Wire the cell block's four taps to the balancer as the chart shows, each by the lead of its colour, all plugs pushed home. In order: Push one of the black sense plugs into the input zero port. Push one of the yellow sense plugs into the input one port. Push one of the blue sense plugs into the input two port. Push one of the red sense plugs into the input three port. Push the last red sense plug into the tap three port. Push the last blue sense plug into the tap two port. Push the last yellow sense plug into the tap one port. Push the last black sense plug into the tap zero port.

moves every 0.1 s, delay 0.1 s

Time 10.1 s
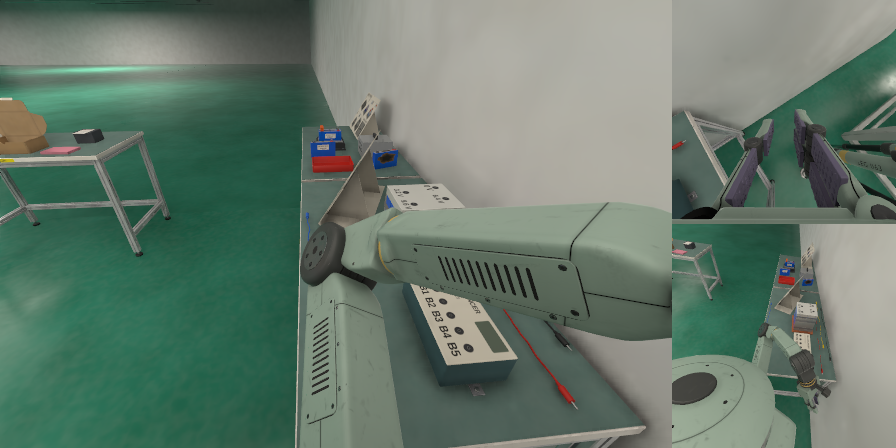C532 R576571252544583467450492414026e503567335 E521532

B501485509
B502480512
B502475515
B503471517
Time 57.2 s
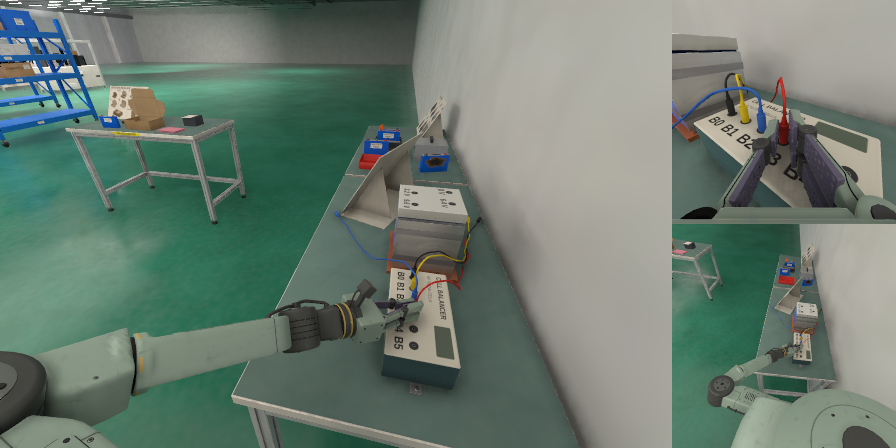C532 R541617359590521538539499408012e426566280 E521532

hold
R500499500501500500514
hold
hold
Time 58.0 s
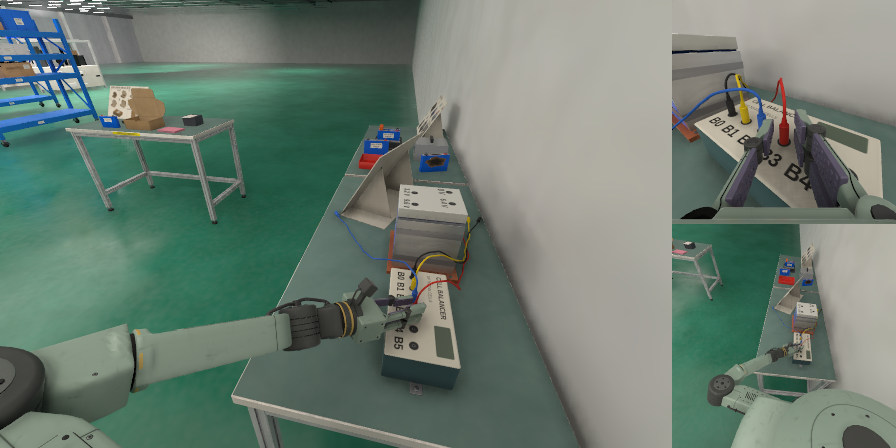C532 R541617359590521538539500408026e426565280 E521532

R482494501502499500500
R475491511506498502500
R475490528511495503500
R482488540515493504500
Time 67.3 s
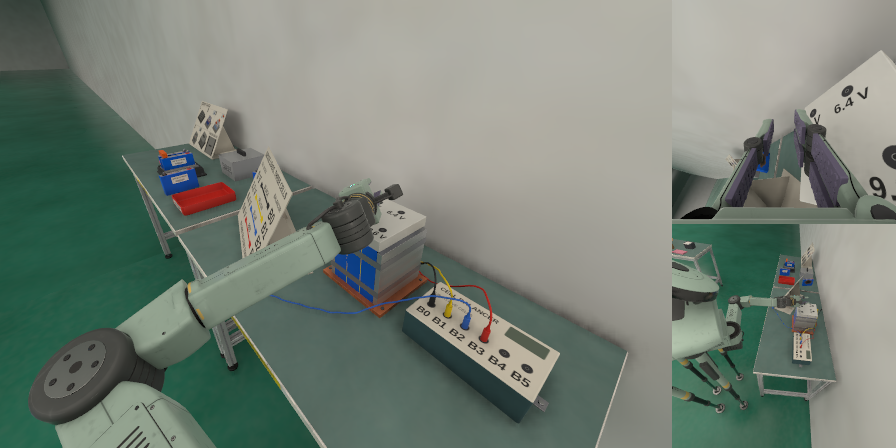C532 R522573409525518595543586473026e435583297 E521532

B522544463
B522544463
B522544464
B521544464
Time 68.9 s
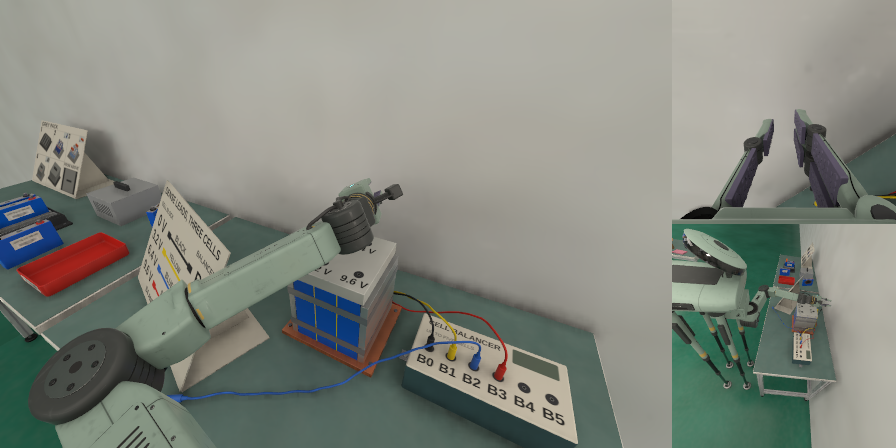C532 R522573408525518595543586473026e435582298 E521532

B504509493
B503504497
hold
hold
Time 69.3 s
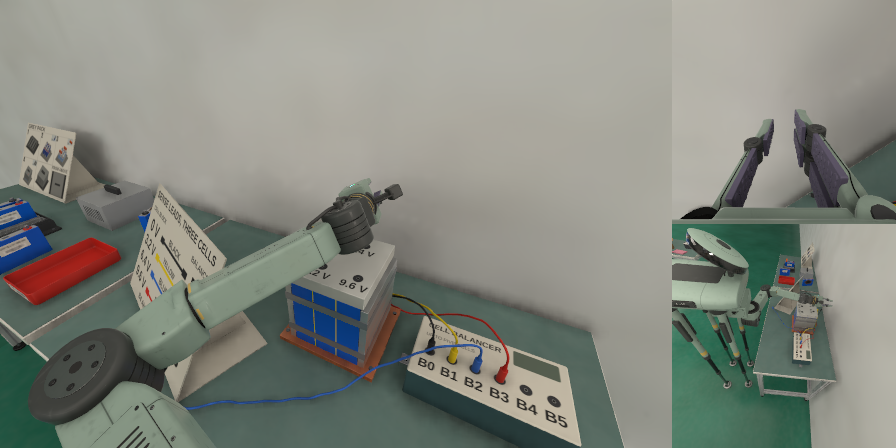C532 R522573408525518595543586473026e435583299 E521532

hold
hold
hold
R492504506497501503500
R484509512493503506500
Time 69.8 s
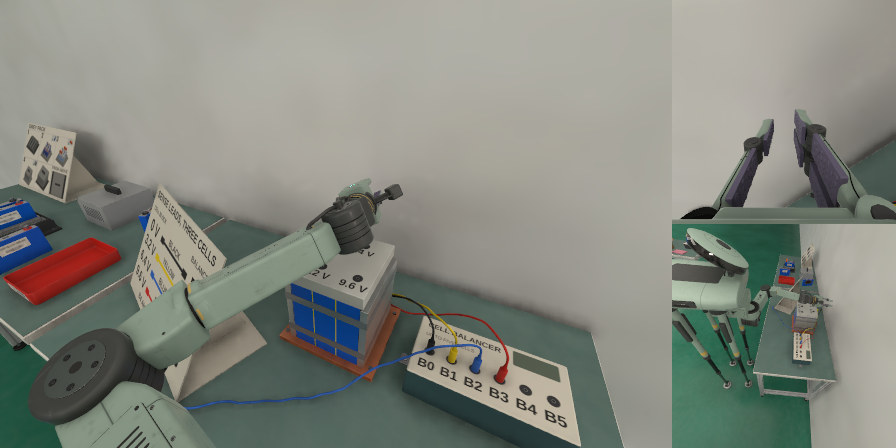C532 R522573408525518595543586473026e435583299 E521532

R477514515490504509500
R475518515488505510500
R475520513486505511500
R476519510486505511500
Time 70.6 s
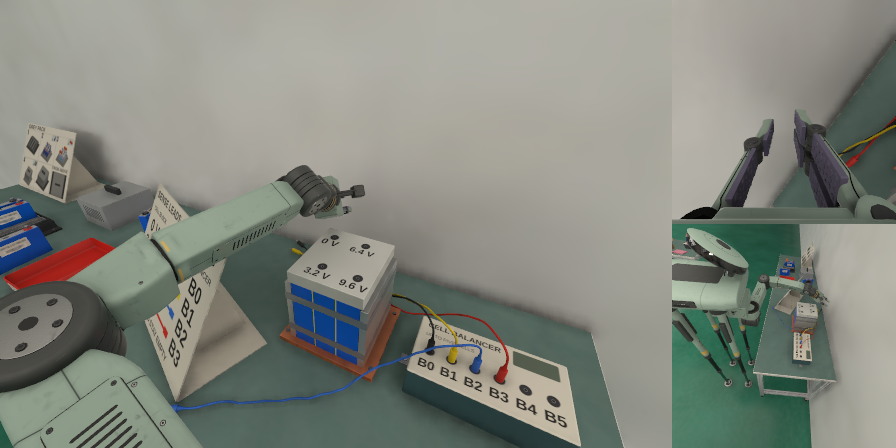C532 R504587418527554580513580441026e436559295 E521532

R485520503486506512500
R486520503486506512500
R487519503487505512500
R488519503487505512500
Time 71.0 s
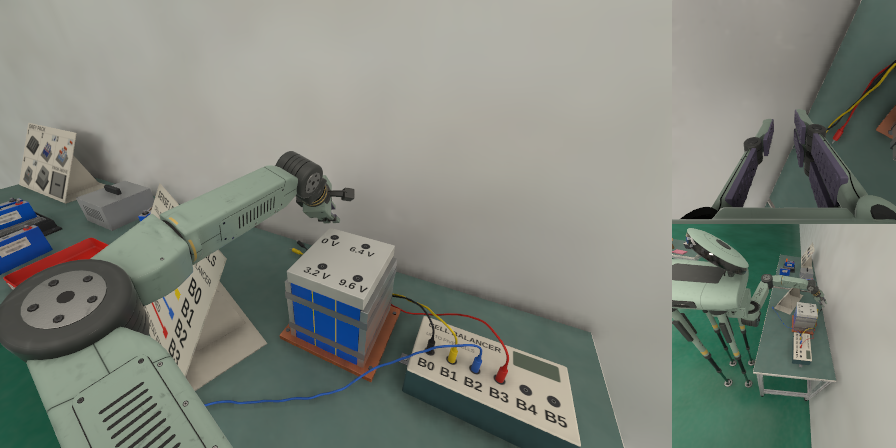C532 R498595420522573565495567426026e441557301 E521532

R488518502487505512500
R489518501486505512500
R489518501486505512500
R490519502487505512500
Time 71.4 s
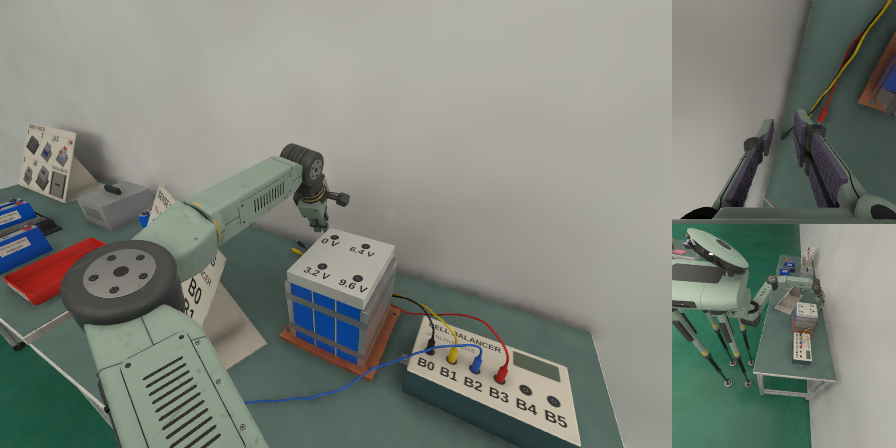C532 R493603420513587548479550416026e448557309 E521532

R490519501487505512500
R490519501487505512500
R491518501487505512500
R492519500487505512500
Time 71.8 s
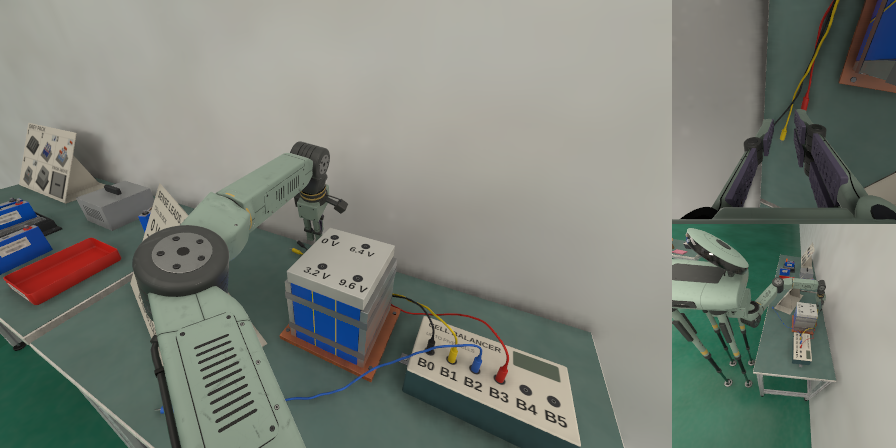C532 R488611421500596530465528411026e459558317 E521532

R492520500487505512500
R492521500487504512500
R495519500490503509500
R497515500493503507500
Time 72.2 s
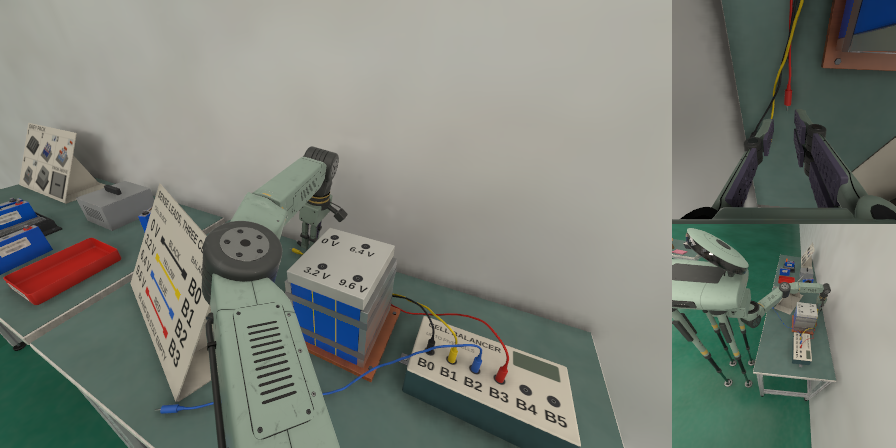C532 R485619421485598511456503410026e472562326 E521532

R497509499
hold
hold
hold
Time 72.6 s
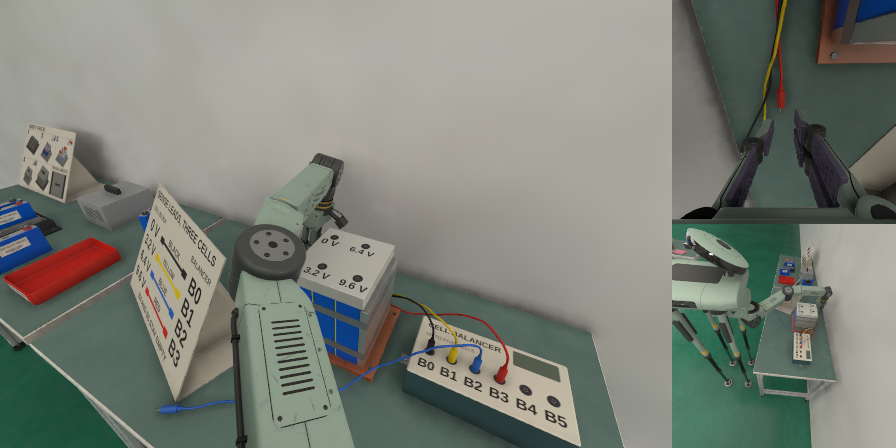C532 R484623421480598505453495412026e477565329 E521532

hold
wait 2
R503510499
R505520497
R505525497499501501500
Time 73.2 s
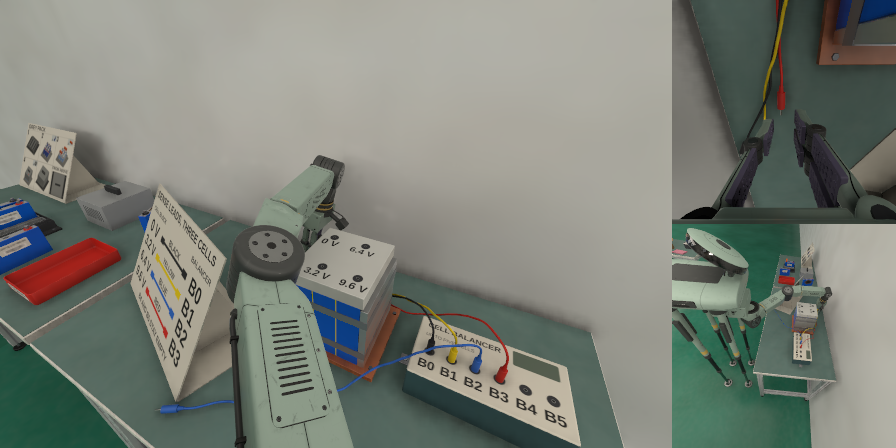C532 R484626420479598506453495412026e477566329 E521532

R503524498
R503520499
R502516498
R506509497
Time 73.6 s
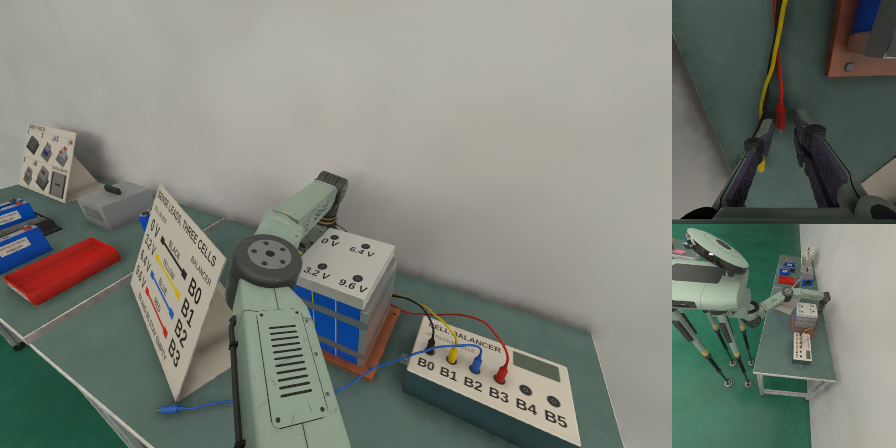C532 R486635420479598505453494412026e476570329 E521532

R509503495
R509501496
R506502498
hold
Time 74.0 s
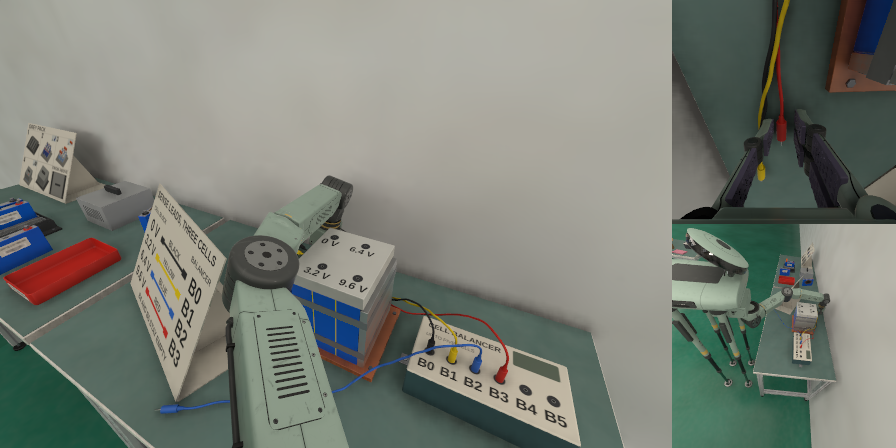C532 R489637418479598505453494412026e475570329 E521532

hold
hold
R501501499500500500474
hold
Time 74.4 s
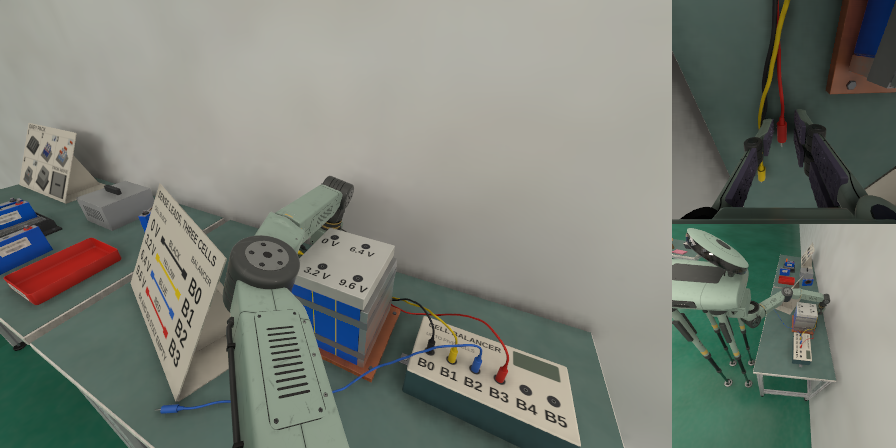C532 R489637418479598505453494412026e475570329 E521532

hold
hold
hold
hold
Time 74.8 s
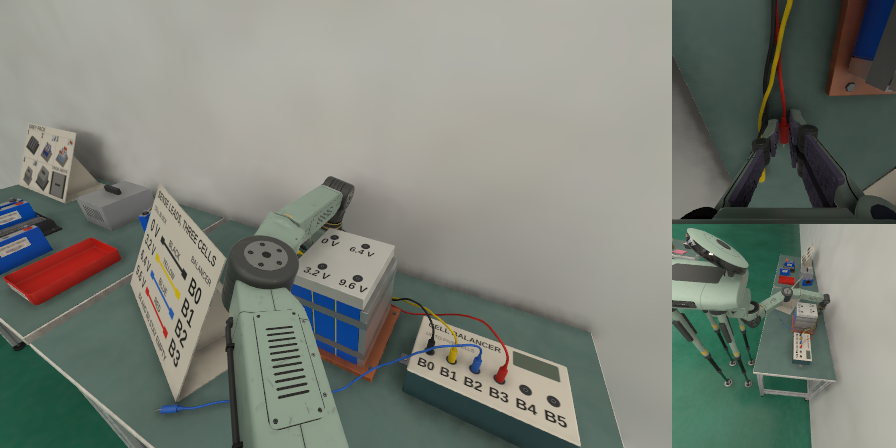C532 R489637418478598505453494412012e475570329 E521532

hold
hold
R501488505501499497500
R503476510502497494500
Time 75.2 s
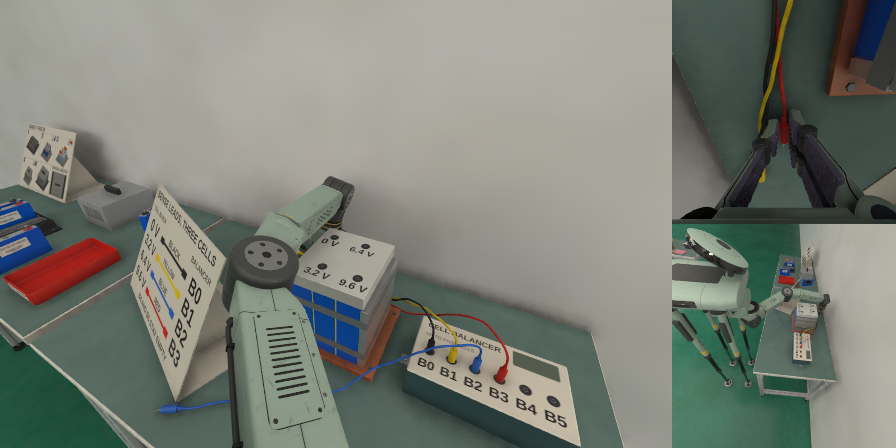C532 R489637418479598505453494412012e475570329 E521532

R506468515503494489500
R509469517504491486500
R510470516505490485500
R510473513505491485500
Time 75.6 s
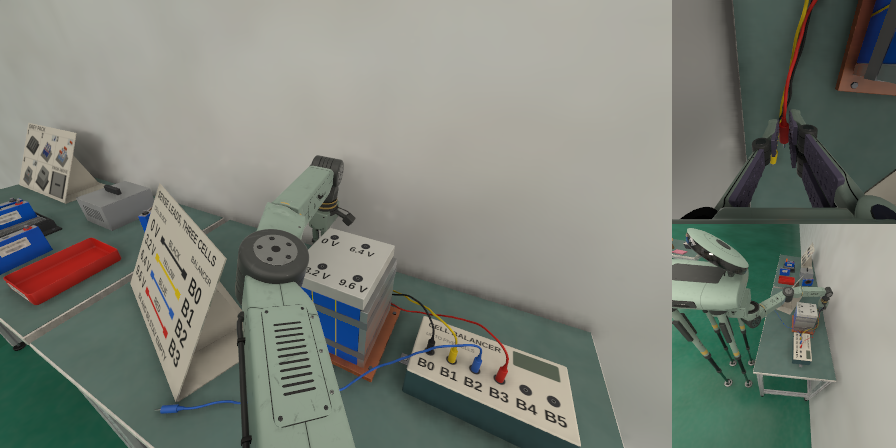C532 R492624424495600508462506408012e479568330 E521532

R511474510505491484500
R512475508505491484500
R513476505505492484500
R514476502504492484500
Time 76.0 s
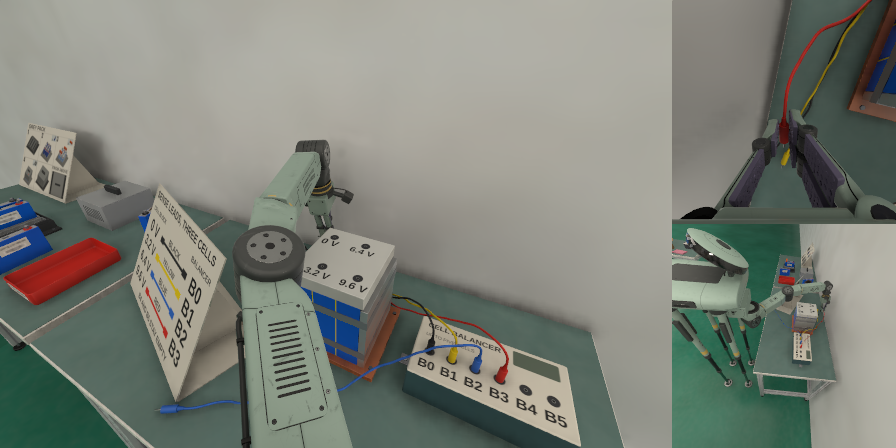C532 R497613428516597516477519405012e478566329 E521532

R514477499504492483500
R515477497504492483500
R516477494503492483500
R517476492503492483500
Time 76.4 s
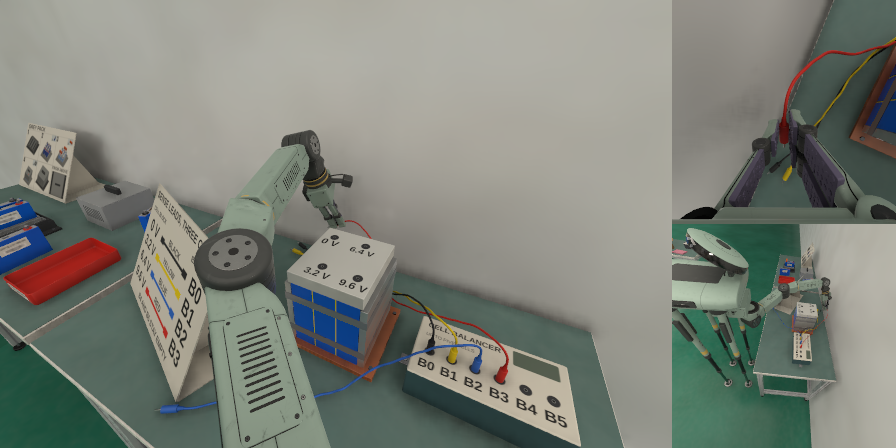C532 R504603427536590525495528404012e469565325 E521532

R517477489503493483500
R518476487503493482500
R519477485502493482500e471504479
R520478483502493482500
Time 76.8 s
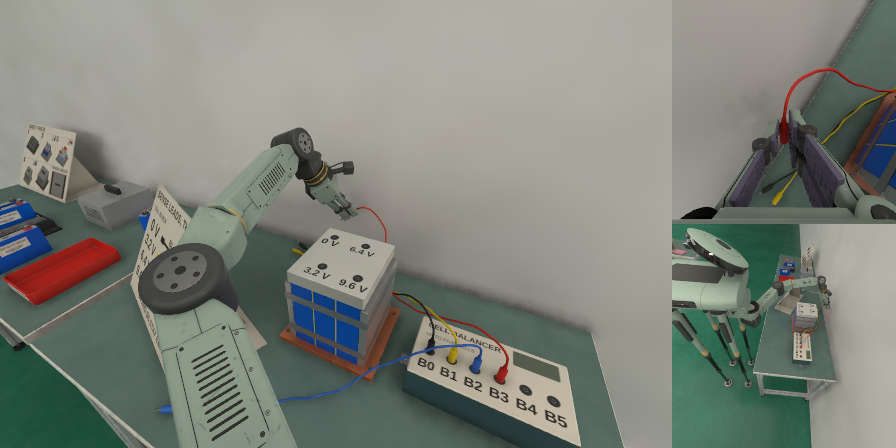C532 R511593423553578533513531406012e457566318 E521532

R521477481502493482500
R522477479502494483500
R523477478501494483500
R524478477500493482500
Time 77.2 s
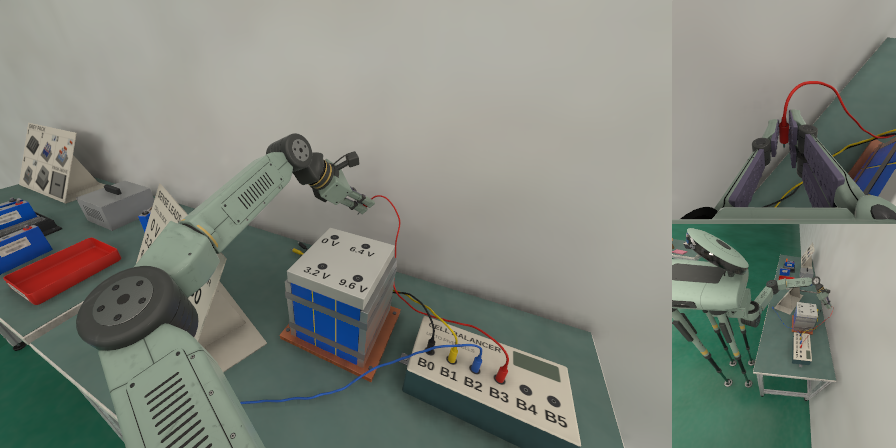C532 R520583414567561542530529409012e445568309 E521532

R524479477500493482500
R525479476500494482500
R525481478500494483500
R524484482499494483500
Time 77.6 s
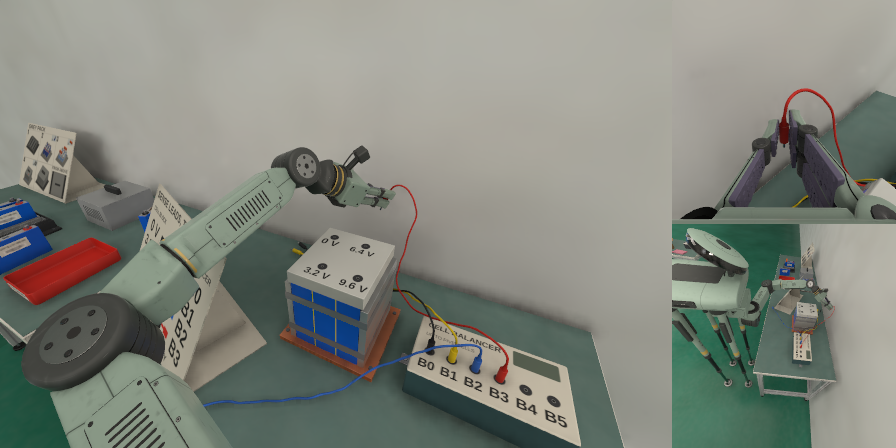C532 R530574404576543549546518413012e438570302 E521532

R520489488499494486500
R514495495499496490500
R507498499500498495500
R503500500
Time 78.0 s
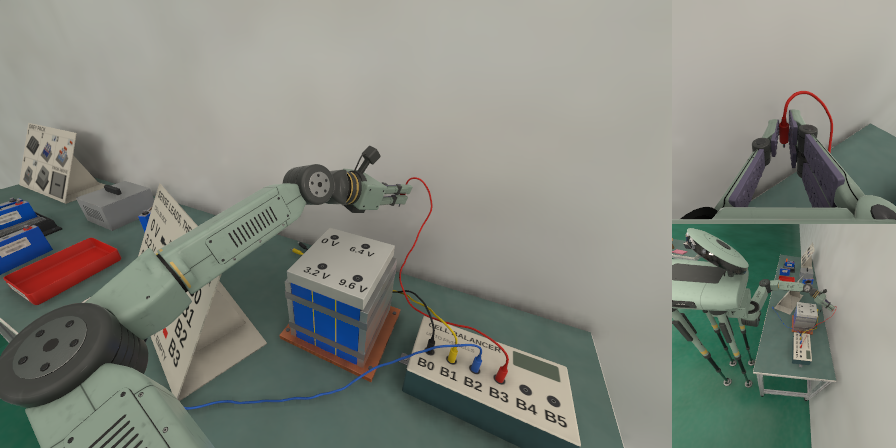C532 R538570400578530554555508417012e435570298 E521532

hold
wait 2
B498501499
B493505496
B485512492
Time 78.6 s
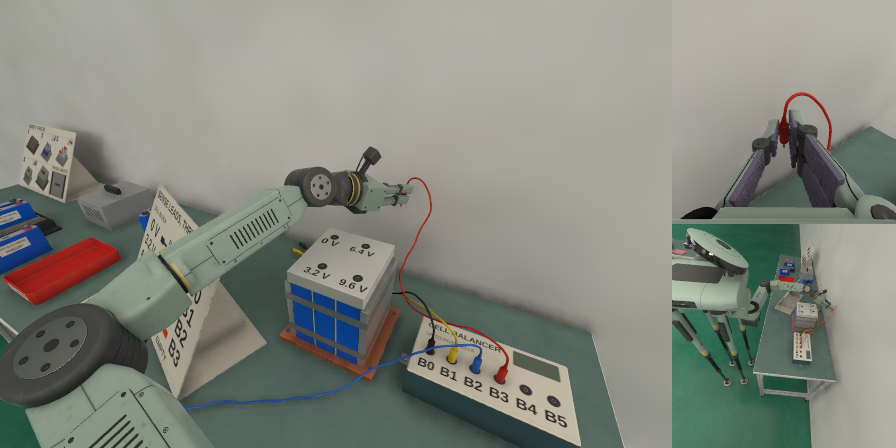C532 R538570400578529555555508417012e435570298 E521532

B477519488
B469525484
B462531480
B457536477
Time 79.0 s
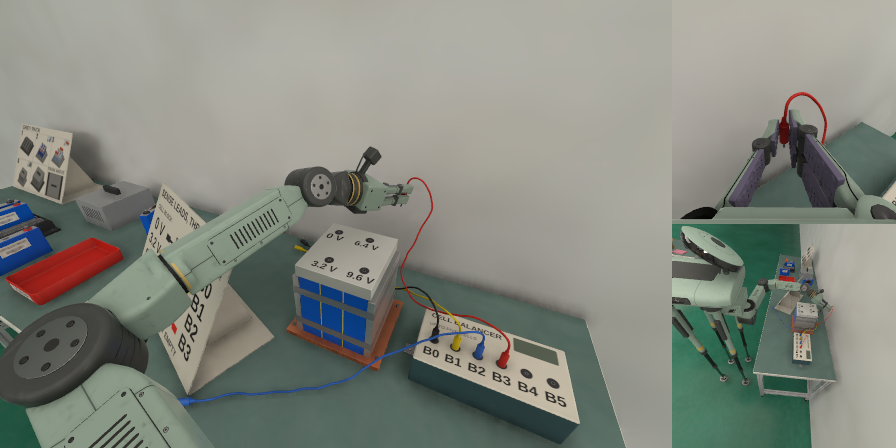C532 R538570400578529555555508417012e435570297 E521532

B454539475
B450542473
B449543472
B449543472
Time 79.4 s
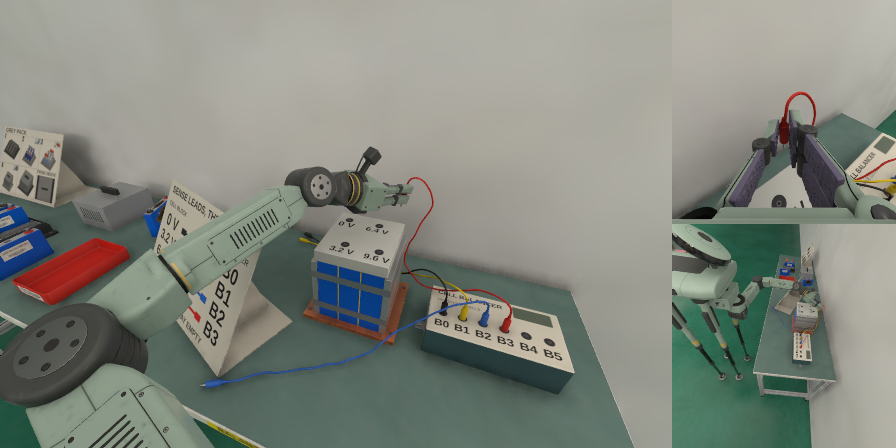C532 R538570400578529555555508417012e435570298 E521532

B449543471
B451541473
B453539475
B458534478
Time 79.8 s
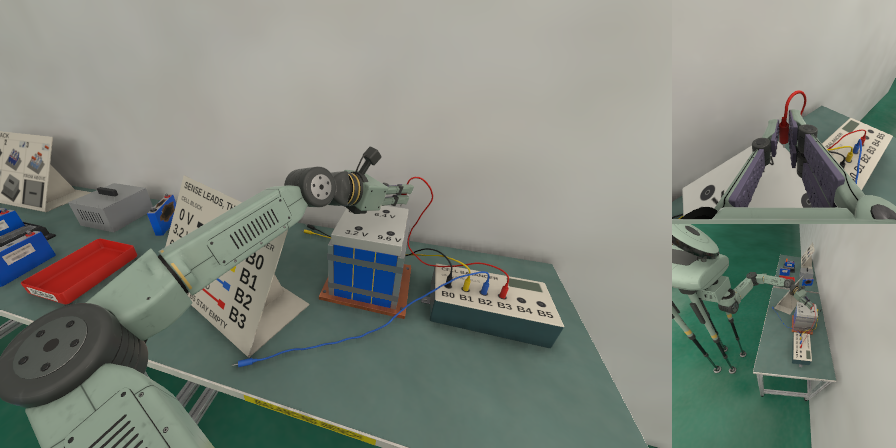C532 R538570400578529555555508417012e435570298 E521532

B464529480
B470525483
B477519487
B485512492
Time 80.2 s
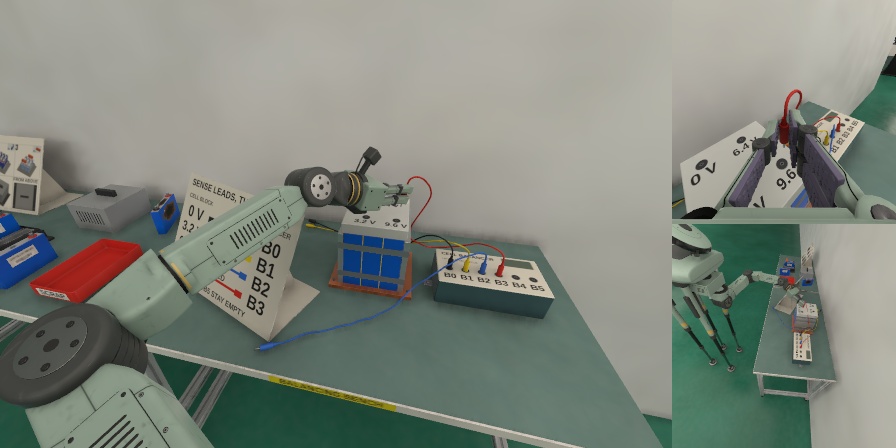C532 R538570400578529555555508417012e435570298 E521532

B493506496
hold
hold
hold
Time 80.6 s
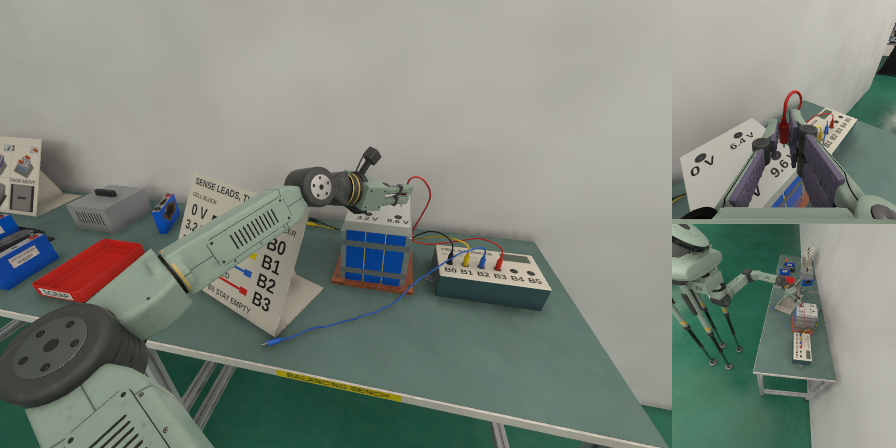C532 R538570400578529555555508417012e435570298 E521532

hold
hold
hold
R499505508499498496500
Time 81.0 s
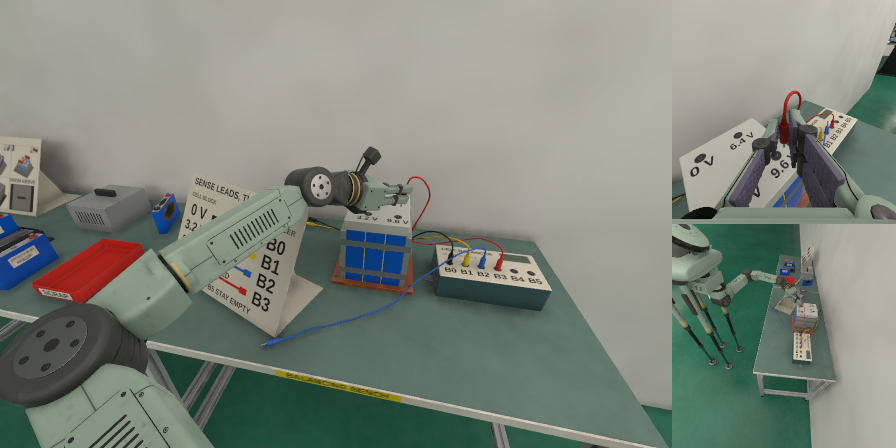C532 R538570400578529555555508417012e435570298 E521532

R498511515498495492500
R500518515499496493500
R501521510500498496500
R501513505
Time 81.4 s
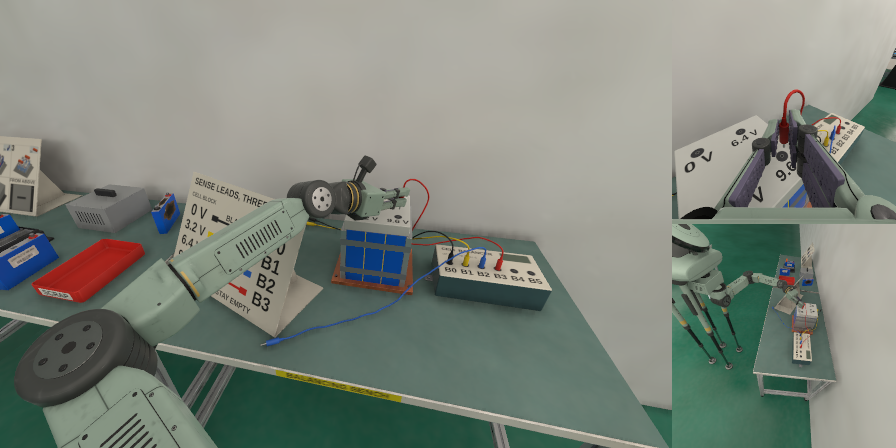C532 R538575405578524558559502419012e435575299 E521532

R500506502
hold
hold
hold
hold
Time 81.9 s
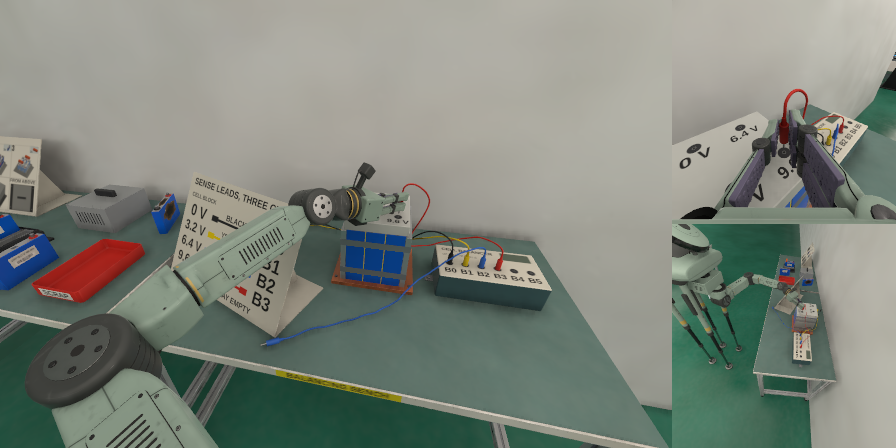C532 R538578406578523558559502420012e435577300 E521532

hold
R500502500499499499500
R499506500
R499509500
R500512500
R500513500
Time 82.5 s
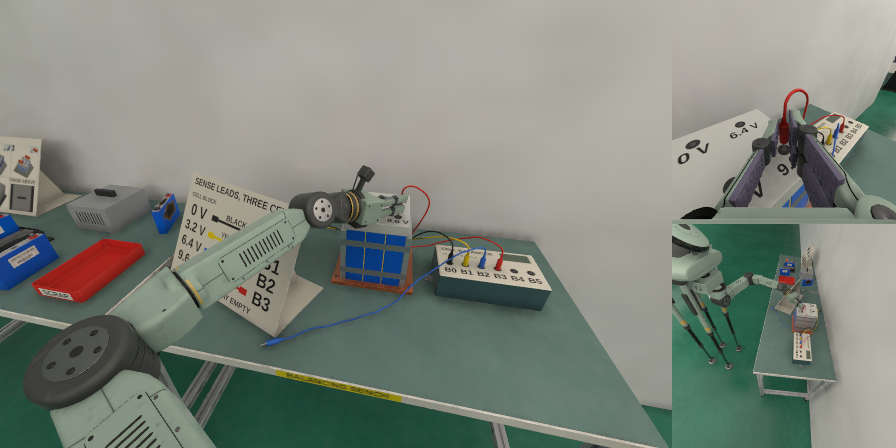C532 R538580406578523559560501420012e435578300 E521532

R500514500
R500514501
R500512501
R500512501
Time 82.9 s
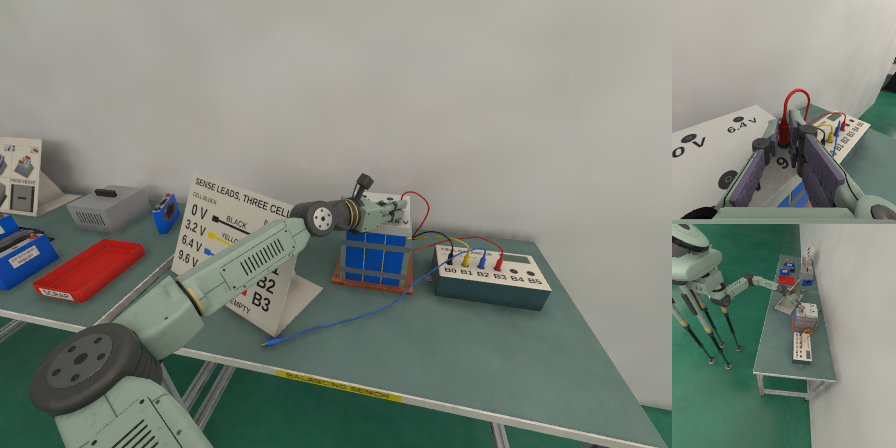C532 R538583406578521559560501420012e435581300 E521532

hold
hold
hold
R500502501
R500498501
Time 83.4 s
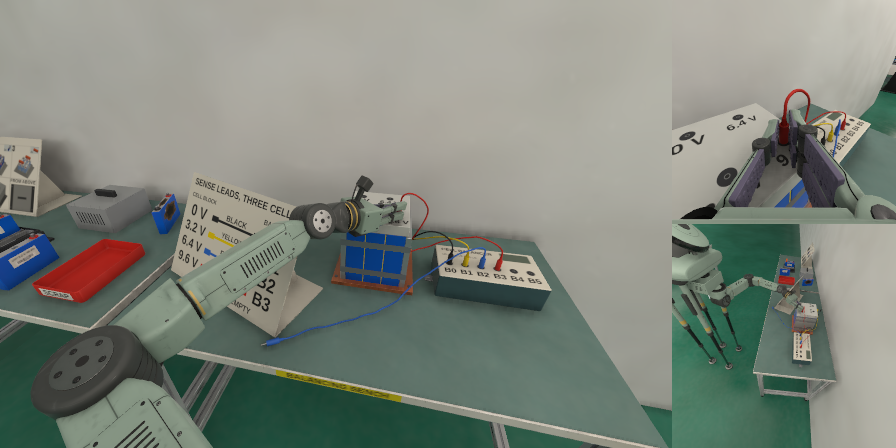C532 R538584406578521559560501420012e435582300 E521532

R500497501
hold
hold
R500497500500500500514
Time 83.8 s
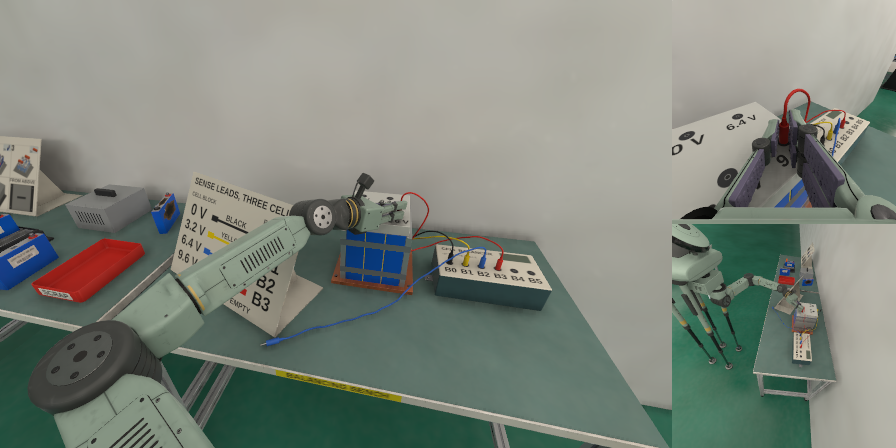C532 R538584406578524558560500420012e435580299 E521532

hold
R500497500501500499500
hold
hold
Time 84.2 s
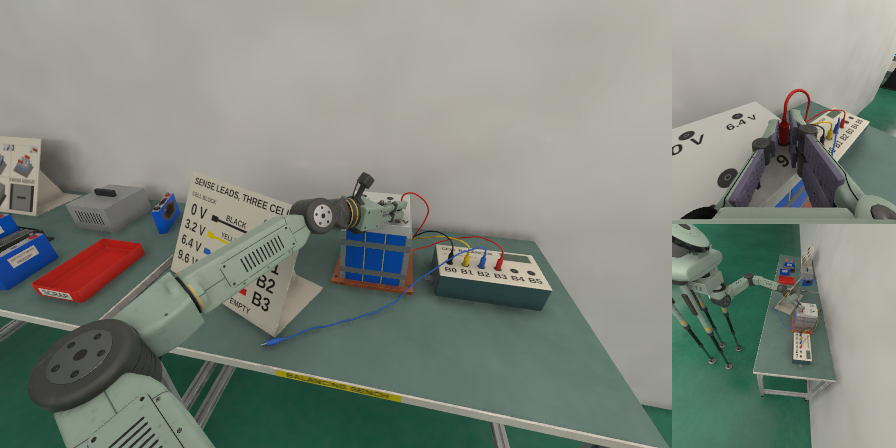C532 R538584406578524558560500420012e435580300 E521532

R500498500
hold
hold
R496499494500501501500
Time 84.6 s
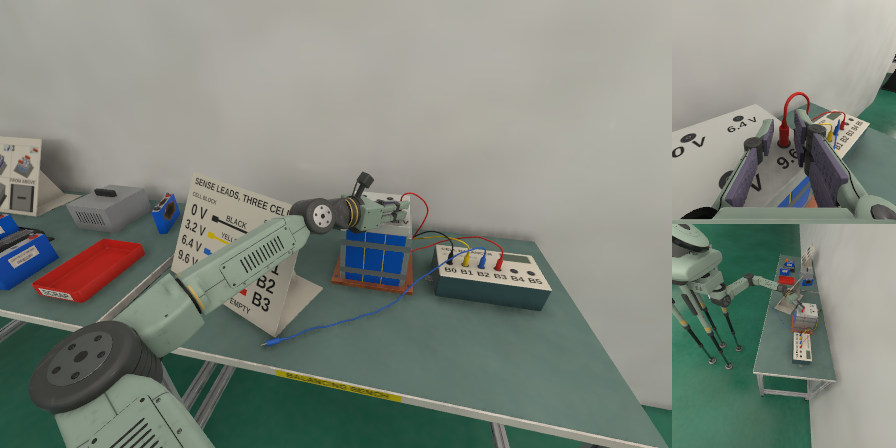C532 R538583406578523558560500420026e435580300 E521532

R490495485499502503500
R485496475498503508500
R484502468496505513500
R482508466495506515500
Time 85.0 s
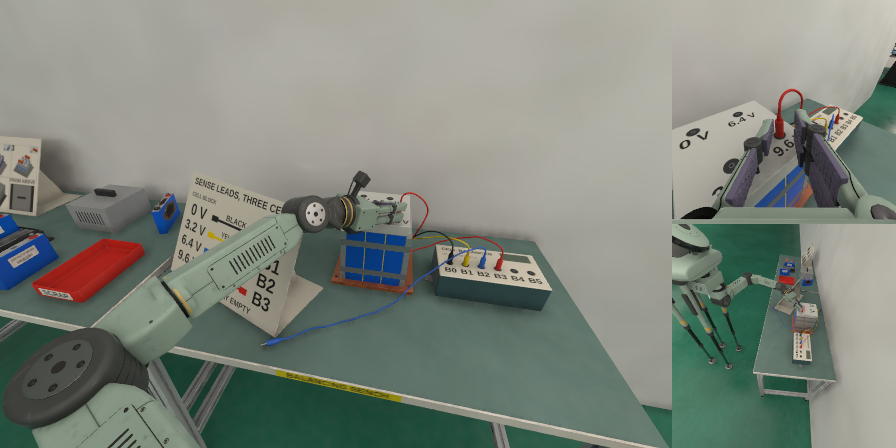C532 R534582400578528556558502419026e432578295 E521532

R480512469494506516500
R478515472494505517500
R476516474493505518500
R474516476492504517500
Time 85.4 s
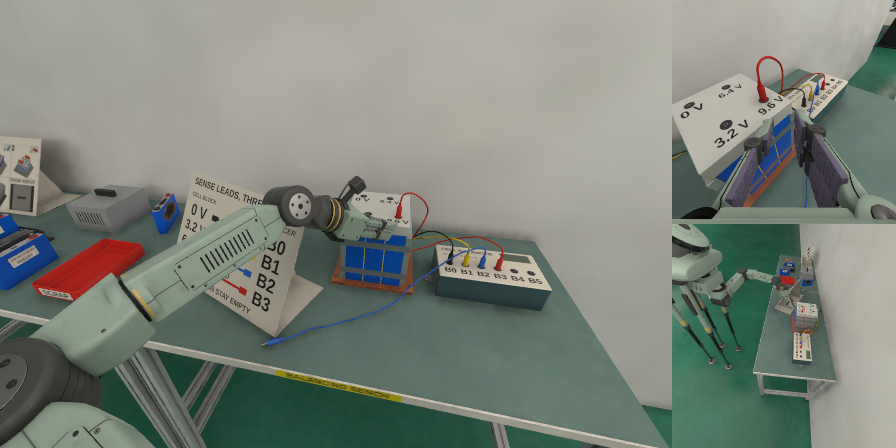C532 R526586387573549548550509414026e428570286 E521532

R473516478492504517500
R471517479492503517500
R471517480492503517500
R470517481491503517500
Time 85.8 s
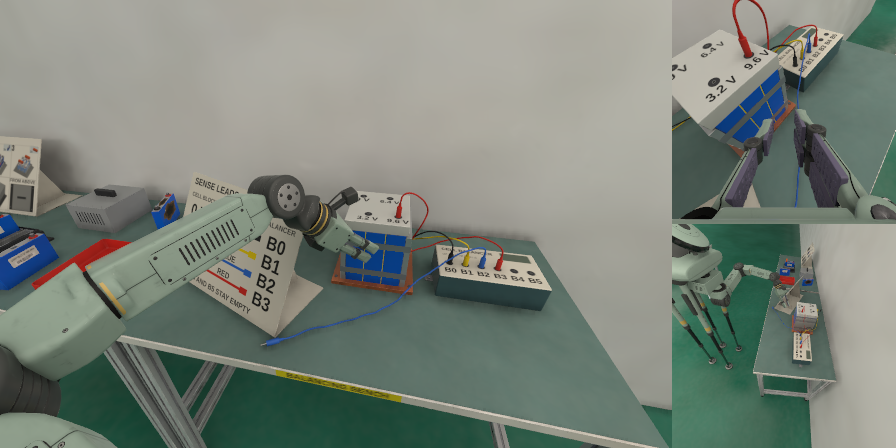C532 R515593377560570538544511411026e427561280 E521532

R470517482491502517500
R469517482491502517500
R469517483491502517500e503491499
R469517484490502517500e503494502
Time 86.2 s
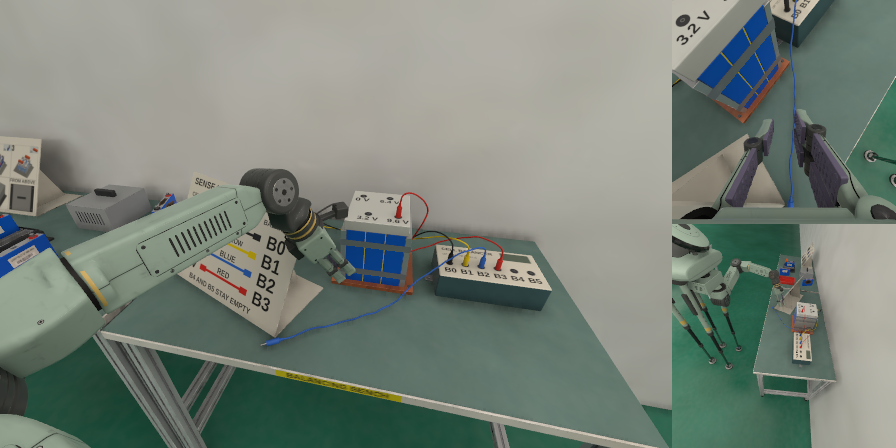C532 R502600369543586527538510408026e428553276 E521532

R469517485490501517500e502500505
R469517485490501517500e502501506
R468518485490501516500e500507507
R467518486490502516500e501505507
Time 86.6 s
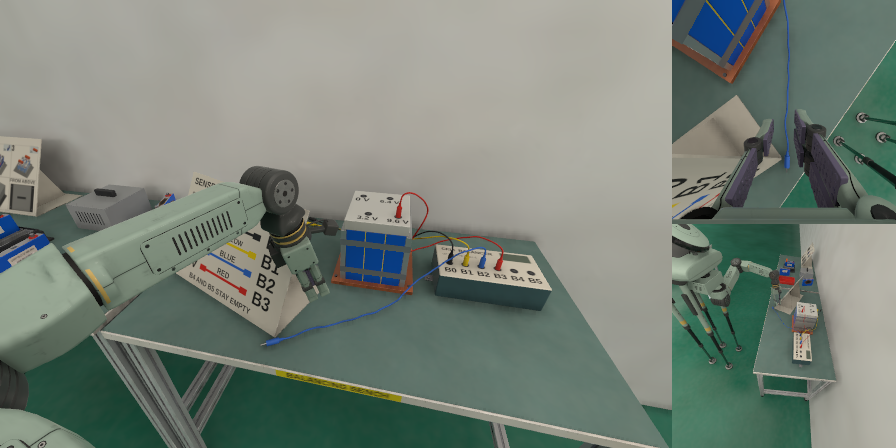C532 R489607363521597514534506406026e429553277 E521532

R468518487490501516500e503498506
R467520487490501517500
R467521487490501516500
R471521489491501514500
